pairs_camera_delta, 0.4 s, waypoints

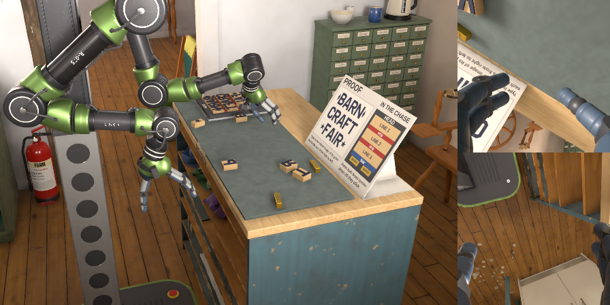R -172 132 1428, 27 83 49, 95 -32 2, 126, tips 0 -75 146, 12 74 147, -12 74 147. L 145 -121 1831, 49 75 45, -61 -7 79, 54, tips 0 36 145, 12 -35 147, -12 -35 146. Base. Camera 876, -1 -89 -47

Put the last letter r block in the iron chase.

R: position x=+0 y=+0 z=+0 index index_x=+0 index_y=+0 index_z=+0 middle middle_x=+0 middle_y=+0 middle_z=+0 | L: position x=+16 y=+45 z=-54 rotation rx=+12.4 ry=+27.9 rz=+30.6 grip=+1 thumb thumb_x=+0 thumb_y=+0 thumb_z=+0 index index_x=+0 index_y=+0 index_z=+0 middle middle_x=+0 middle_y=+0 middle_z=+0 | base forward=+0 left=+0 turn_left=+0.0
